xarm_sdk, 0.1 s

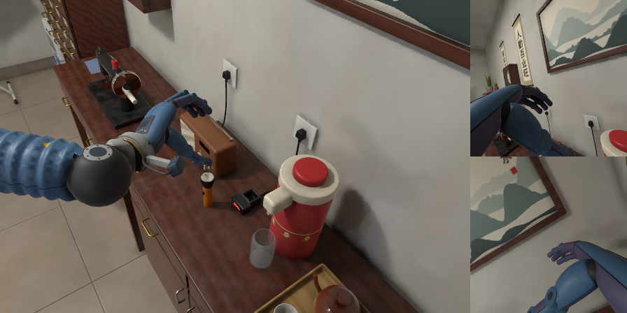R 802 -171 1373, 44 87 -24, 90 -44 3, 116, tips 15 -27 139, 23 111 142, 6 111 142, -11 111 137. L 638 455 1295, 77 3 -64, -41 -74 -53, 86, tips 15 9 143, 23 -92 142, 6 -92 142, -10 -93 137. Camera 387 22 1722, 43 57 -69, 82 -57 4
right.set_servo_cartesian([801.9, -171.2, 1372.9, 172.5, -76.2, 70.9])
right.set_gripper_position(850)
right.move_thumb(15.0, -27.0, 138.7)
right.move_index(23.0, 110.7, 142.2)
right.move_middle(6.1, 110.9, 142.1)
right.move_ring(-10.6, 111.5, 137.5)
left.set_servo_cartesian([637.9, 455.2, 1294.9, -140.0, -34.0, -54.1])
left.set_gripper_position(630)
left.move_thumb(15.3, 9.1, 142.7)
left.move_index(23.0, -92.0, 142.1)
left.move_middle(5.9, -92.3, 142.0)
left.move_ring(-10.5, -92.8, 137.3)

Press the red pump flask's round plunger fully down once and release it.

right.set_servo_cartesian([802.4, -171.2, 1372.7, 172.4, -76.3, 71.1])
left.set_servo_cartesian([689.1, 440.9, 1276.5, -140.1, -27.1, -60.6])
left.set_gripper_position(596)
left.move_thumb(15.3, 7.1, 141.7)
left.move_index(23.0, -87.0, 142.1)
left.move_middle(5.9, -87.3, 142.0)
left.move_ring(-10.4, -87.8, 137.3)
